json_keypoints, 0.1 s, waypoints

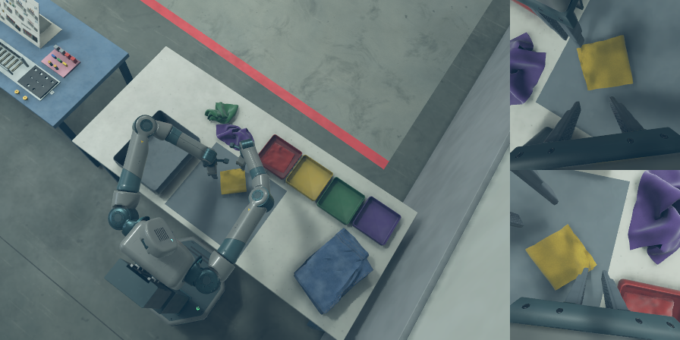R 715 11 864, -4 0 -100, 100 4 -4, 32. L 582 122 894, 9 -4 -99, -78 -62 -5, 70. Base. Camera 41 -405 2976, 31 16 -94, 57 -82 5
{"right": {"points": [719.7, 10.9, 983.9, 688.9, 9.5, 865.0, 741.1, 11.7, 863.0]}, "left": {"points": [570.7, 125.9, 1013.1, 546.9, 93.6, 891.4, 617.2, 149.7, 896.1]}, "base": [0.0, 0.0, 0.000]}

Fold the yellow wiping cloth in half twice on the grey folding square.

{"right": {"points": [719.4, 10.4, 986.8, 686.2, 9.2, 867.9, 743.4, 11.7, 865.7]}, "left": {"points": [570.4, 126.2, 1012.8, 547.1, 93.8, 891.0, 617.4, 149.9, 895.9]}, "base": [-0.3, -0.6, 0.000]}
